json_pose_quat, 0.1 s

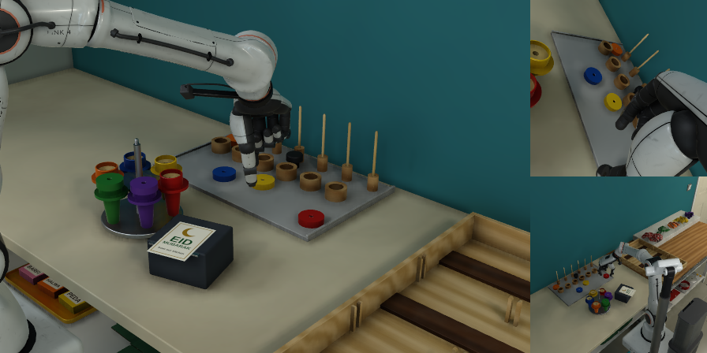R 619 -76 138, 4 -5 -100, 77 64 0, 37, tips 21 26 177, 22 107 178, 8 62 105, -14 58 93, -31 55 85. Base. Camera -351 -1011 779, 66 61 -44, 68 -73 0
{"arm": {"position": [0.619, -0.076, 0.138], "rotation": [0.028, 0.425, 0.905, -0.012], "gripper": 0.037, "thumb": [0.021, 0.026, 0.177], "index": [0.022, 0.107, 0.178], "middle": [0.008, 0.062, 0.105], "ring": [-0.014, 0.058, 0.093], "little": [-0.031, 0.055, 0.085]}, "base": [0.000, 0.000, 0.000]}

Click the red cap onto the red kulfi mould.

{"arm": {"position": [0.659, -0.111, 0.116], "rotation": [0.040, 0.491, 0.870, -0.016], "little": [-0.030, 0.055, 0.084]}}
